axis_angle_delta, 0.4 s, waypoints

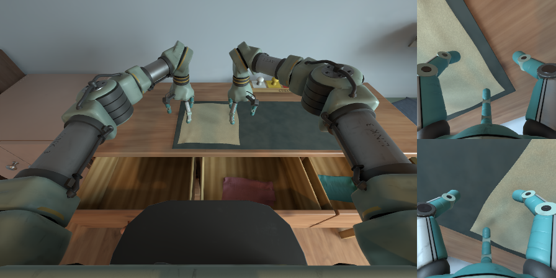R 641 -132 915, -1 -9 -100, 4 100 -9, 98, tips 0 -57 147, 50 28 147, -49 28 147. L 649 113 915, 0 8 -100, 3 100 8, 99, tips 0 58 146, 50 -28 146, -49 -28 146. Base. Head 0 50. Camera 106 0 1393, 63 0 -77, 0 -100 0

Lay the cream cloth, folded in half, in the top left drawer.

right position: 0.2 -0.2 -2.7; rotation: -0.20 -0.98 0.04 0.4; gripper: 9.9; thumb: 0.0 0.0 0.0; index: 0.0 0.0 0.0; middle: 0.0 0.0 0.0
left position: 0.2 0.0 -2.9; rotation: 0.77 -0.63 -0.13 0.7; gripper: 9.9; thumb: 0.0 0.0 0.0; index: 0.0 0.0 0.0; middle: 0.0 0.0 0.0
base: 0.0 0.0 0.0
